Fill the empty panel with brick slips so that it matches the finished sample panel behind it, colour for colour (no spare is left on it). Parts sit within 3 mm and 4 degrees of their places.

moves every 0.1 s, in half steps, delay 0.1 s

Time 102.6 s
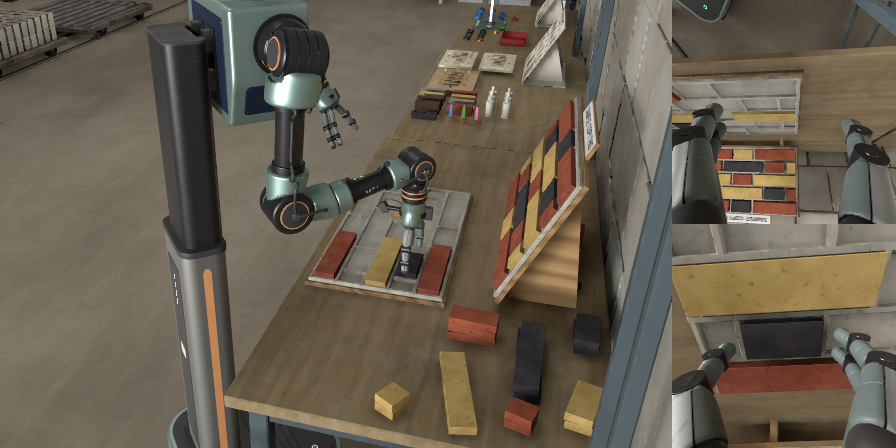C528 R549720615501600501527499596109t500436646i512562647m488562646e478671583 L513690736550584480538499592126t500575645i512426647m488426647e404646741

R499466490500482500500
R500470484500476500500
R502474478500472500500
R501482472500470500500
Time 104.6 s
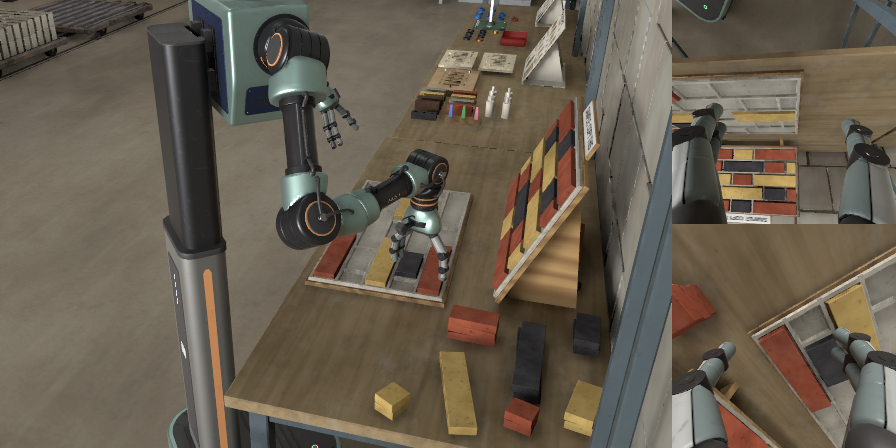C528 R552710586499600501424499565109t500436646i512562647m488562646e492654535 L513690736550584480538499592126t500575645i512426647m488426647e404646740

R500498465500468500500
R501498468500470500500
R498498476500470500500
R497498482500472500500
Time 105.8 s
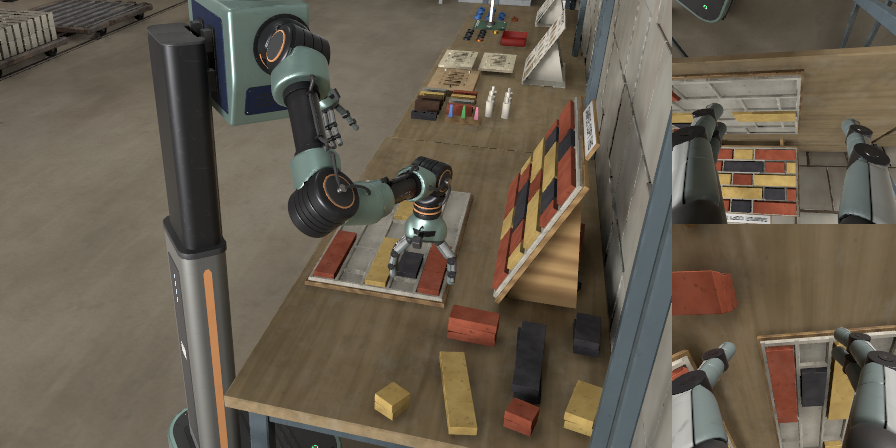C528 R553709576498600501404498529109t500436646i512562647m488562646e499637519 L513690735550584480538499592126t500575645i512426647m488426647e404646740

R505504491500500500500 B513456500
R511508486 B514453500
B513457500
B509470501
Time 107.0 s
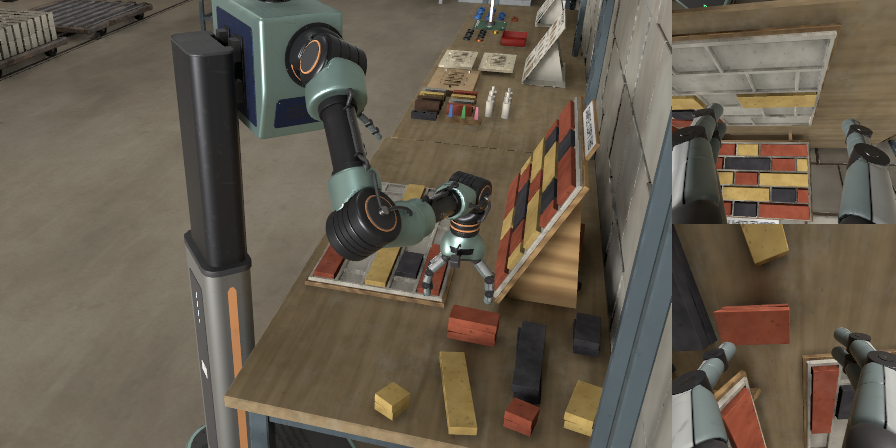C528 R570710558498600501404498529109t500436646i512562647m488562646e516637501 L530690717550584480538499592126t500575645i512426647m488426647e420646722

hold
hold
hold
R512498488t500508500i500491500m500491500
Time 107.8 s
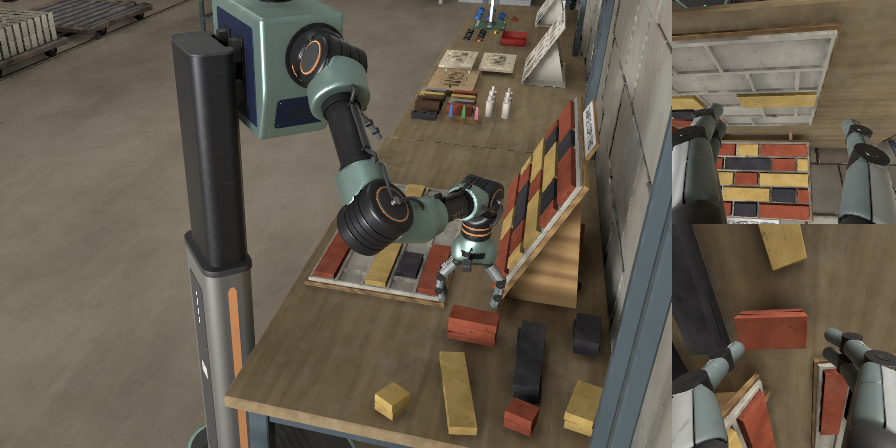C528 R576709553498600501404498529087t500447646i512551647m488551646e520633499 L530690717550584480538499592126t500575645i512426647m488426647e420646722

R585498442t500504500i500490500m500495500
R598498443t500506500i500495500m500495500
R604500453t500509500i500497500m500496500
R609502468t500498500i500499500m500499500
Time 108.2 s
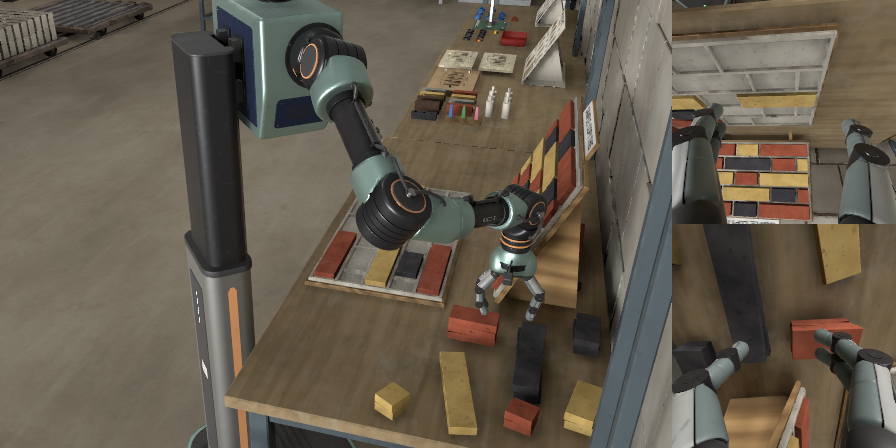C528 R592709543498600501404498529073t500451646i512541647m488543646e528631500 L529690717550584480538499592126t500575645i512426647m488426647e420646722

R608506484t500505500i500492500m500493500
R609508499t500503500i500499500m500498500
R603510511t500504500m500499500
R593510520t500503500i500501500m500499500
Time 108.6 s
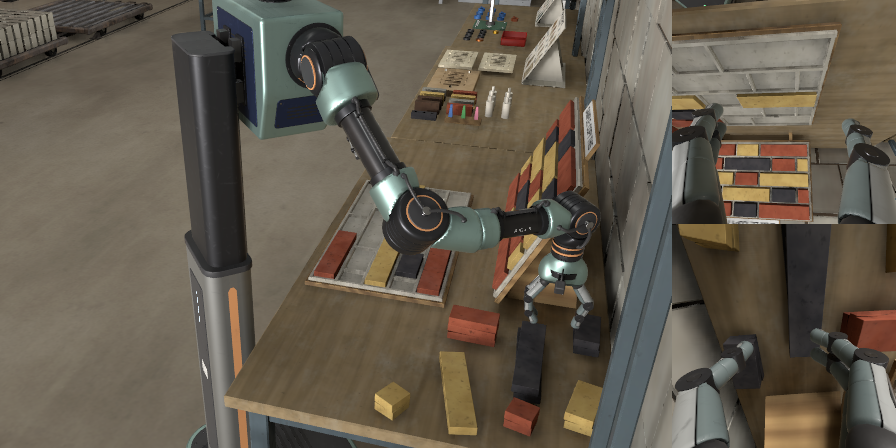C528 R615710538498600502404497529064t500456646i512536647m488538647e539644517 L530690717550584480538499592126t500575645i512426647m488426647e420646722

R575510523i500502500m500501500
R554508519t500502500i500501500
R538504514
R519500507
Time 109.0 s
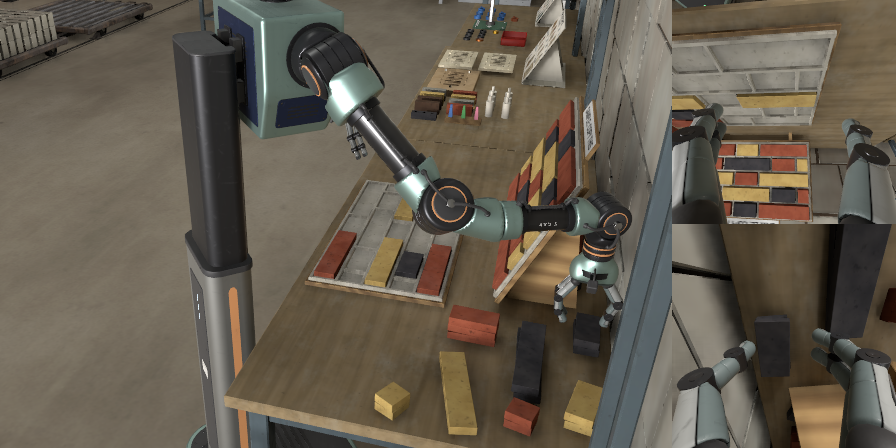C528 R633713543498600502404498529062t500459646i512539647m488538646e553646535 L530690717550584480538499592126t500575645i512426647m488426647e420646722

hold
R499500502
hold
hold
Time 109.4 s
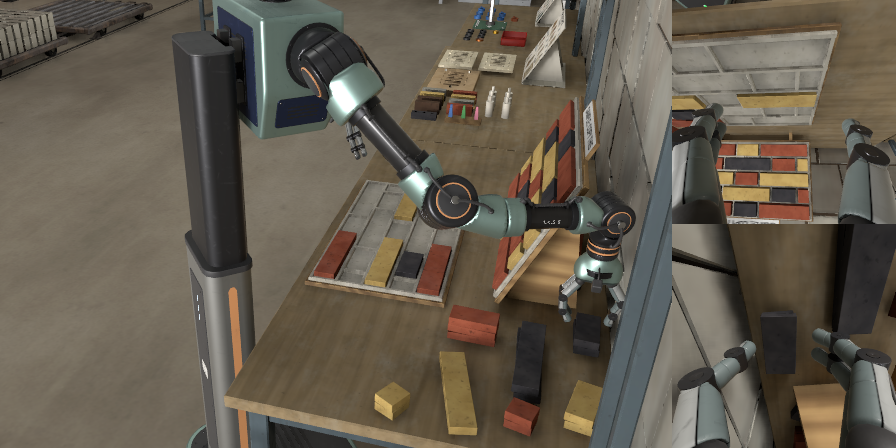C528 R634713543498600501404498529062t500459646i512539647m488539646e555646538 L529690717550584480538499592126t500575645i512426647m488426647e420646722

hold
hold
hold
R496496500
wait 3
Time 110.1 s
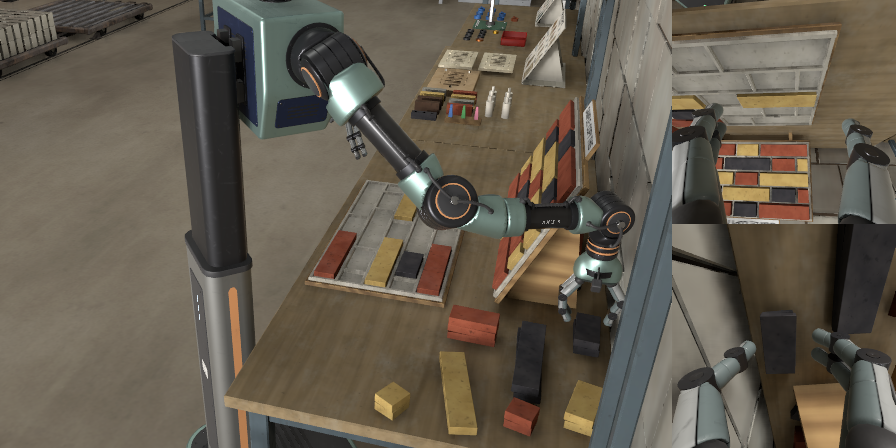C528 R634713543499600501404498529062t500459646i512539647m488539646e555646538 L530690717550584480538499592126t500575645i512426647m488426647e420646722

R502506501500502500500
R503516502500504500500
R504526505500504500500
R504530505500504500500
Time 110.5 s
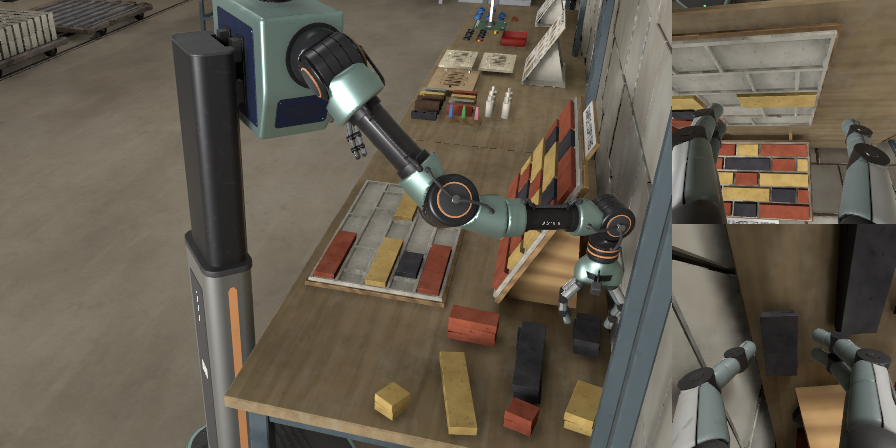C528 R635716544498600501405498531062t500459646i512539647m488539646e556646539 L530690717550584480538499592126t500575645i512426647m488426647e420646722

R502532504
R502528501
R498520499
R497512501
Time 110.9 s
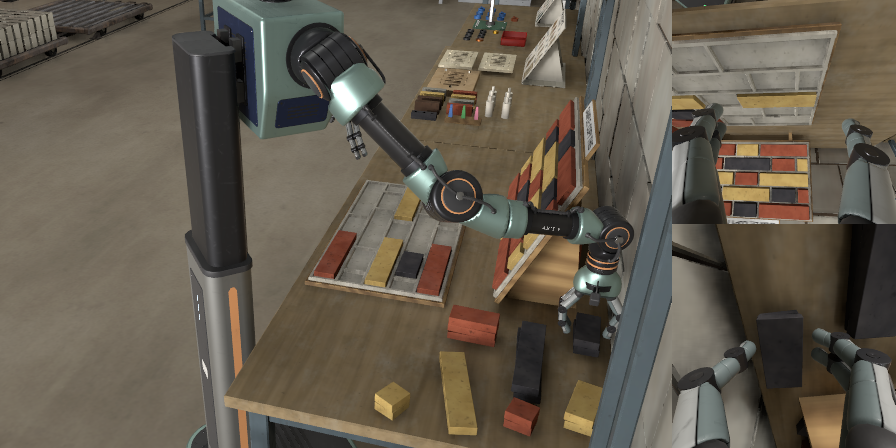C528 R636722544498600501405498532062t500459646i512539647m488539646e558645544 L530690717550584480538499592126t500575645i512426647m488426647e420646722

R497506501
hold
hold
hold
Rt500508500i500492500m500492500
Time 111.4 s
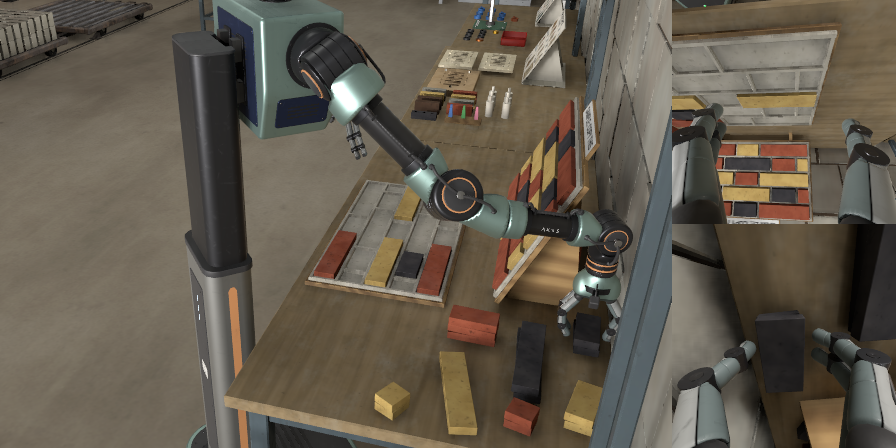C528 R636724545498600501405498532062t500459646i512539647m488539646e558645545 L530690717550584480538499592126t500575645i512426647m488426647e420646722

Rt500512500i500488500m500488500
Rt500512500
Rt500506498i500496499m500496499
Rt500515495i500490497m500490497
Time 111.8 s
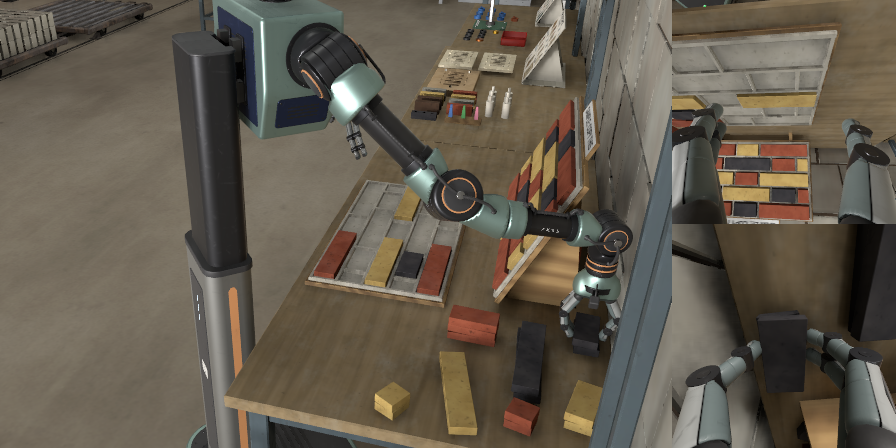C528 R636724545498600501405498532047t500467646i512531647m488531647e558645545 L530690717550584480538499592126t500575645i512426647m488426647e420646722

Rt500526490i500481494m500482494
Rt500526490i500480494m500481494
Rt500529490i500476494m500477494
hold
hold
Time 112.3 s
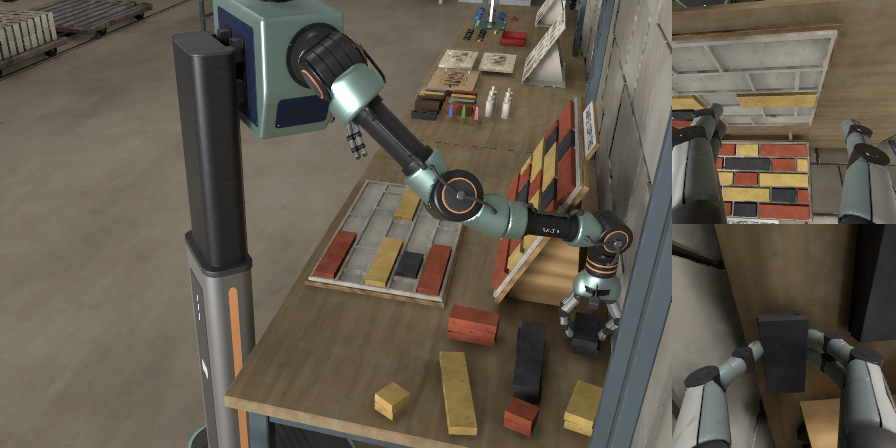C528 R636724544498600501405498532044t500470645i512531646m488530646e558645545 L530690717550584480538499592126t500575645i512426647m488426647e420646722

R495482497t500528490i500476493
R489470491
R471464482
R448464478
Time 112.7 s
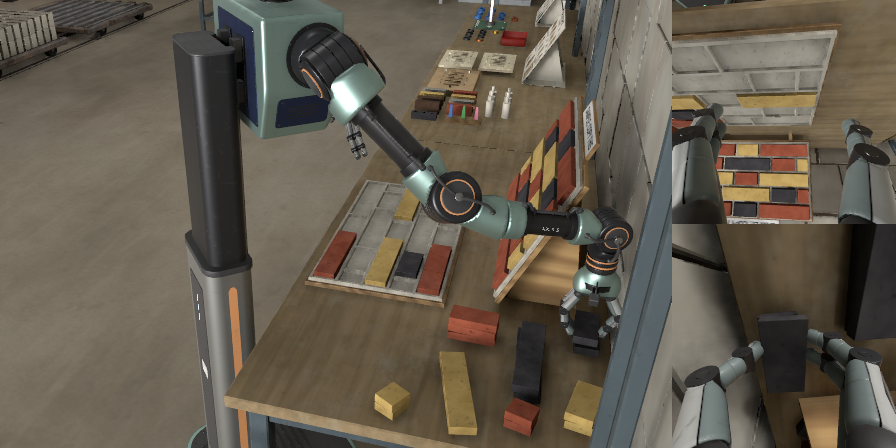C528 R635721544498600501405498532044t500470645i512530646m488530646e557646542 L530690717550584480538499592126t500575645i512426647m488426647e420646722

R420464474
R401468477
R392474485
R393476495
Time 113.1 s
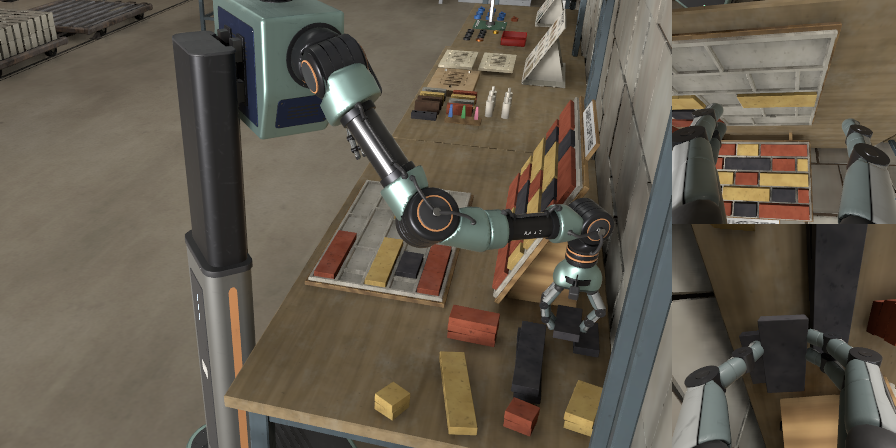C528 R624715540499600500405499532044t500470645i512530646m488530646e542648524 L530690717550584480538499592126t500575645i512426647m488426647e420646722

R392480509502502501500
R393484521
R395490534
R401492543
